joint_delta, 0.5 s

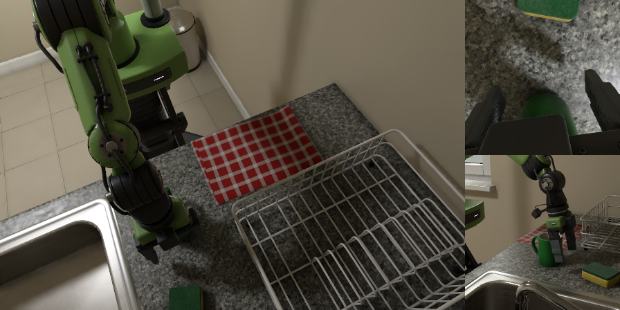R joints 2 60 -4 73 -6 35 0, 577 -27 967, 21 0 -98, 0 -100 0, 94. Torso joints 328. Camera 772 44 1598, -47 17 -87, 43 90 -5

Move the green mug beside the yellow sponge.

R486431495668506402496500
